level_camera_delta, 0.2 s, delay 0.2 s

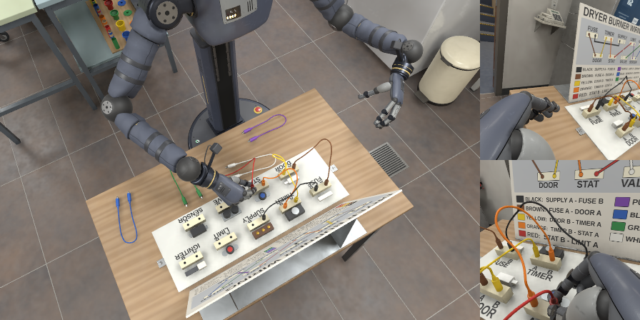R -9 1074 458, 58 73 37, 58 -5 -81, 0, tips 15 38 124, 17 56 125, 7 45 63, -10 43 56, -22 41 51. L 380 991 690, -76 59 -27, -27 9 96, 96, tips 15 12 123, 21 -106 124, 4 -106 125, -13 -107 122, -28 -104 102. Camera 1131, -4 89 46, 100 4 0

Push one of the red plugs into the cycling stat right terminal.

R500507500500500500500t502515495i501487494m500500500r500499500l500500501 L500500500
